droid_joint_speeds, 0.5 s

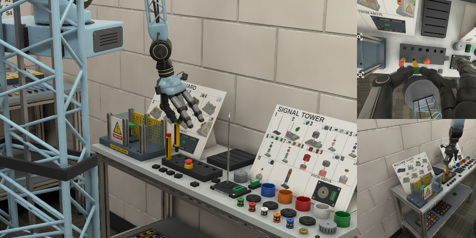R joints -6 62 -5 111 68 -5 44, 664 -22 206, 16 -15 -98, -32 -94 9, 9, tips 0 -17 175, 30 102 173, 0 16 177, -30 104 172. Torso joints 850. Camera -1179 -1018 802, 85 45 -28, 47 -88 0

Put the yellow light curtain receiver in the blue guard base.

[0.27, -0.33, 0.23, 0.20, -0.73, 0.05, -0.61, 1.00, 0.000, 0.000, 0.000, 0.000, -0.004, 0.001, 0.000, 0.000, 0.000, 0.000, -0.011, 0.004, 0.000]
